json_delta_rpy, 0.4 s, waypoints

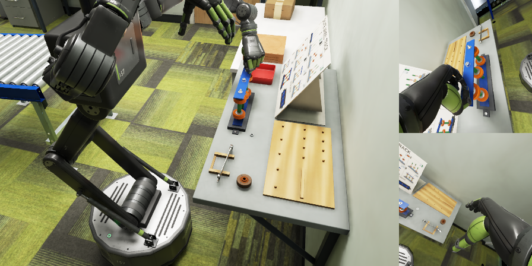R 405 -134 1282, 0 0 -100, 100 0 0, 96, tips 15 -12 123, 21 106 124, 4 106 125, -13 107 122, -28 104 102. L 461 284 943, 0 1 -100, -45 89 1, 2, tips 17 -34 106, 19 -57 107, 7 -45 64, -10 -42 57, -21 -41 52. Base. Camera 595 -816 1599, -22 71 -67, 96 27 -3

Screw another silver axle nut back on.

{"right": {"position": {"x": -0.1, "y": -0.1, "z": 0.0}, "rotation": {"roll": 0.1, "pitch": 0.0, "yaw": 0.0}}, "left": {"position": {"x": -1.2, "y": -3.6, "z": -0.4}, "rotation": {"roll": -0.2, "pitch": 0.0, "yaw": -49.7}, "grip": 0.01, "thumb": {"thumb_x": 0.7, "thumb_y": -6.2, "thumb_z": -3.2}, "index": {"index_x": 1.1, "index_y": 5.8, "index_z": -3.1}, "middle": {"middle_x": 0.0, "middle_y": -0.4, "middle_z": -0.4}, "ring": {"ring_x": -0.1, "ring_y": 0.0, "ring_z": 0.0}, "little": {"little_x": 0.4, "little_y": 0.0, "little_z": 0.1}}, "base": {"forward": 0.0, "left": 0.2, "turn_left": 0.0}}
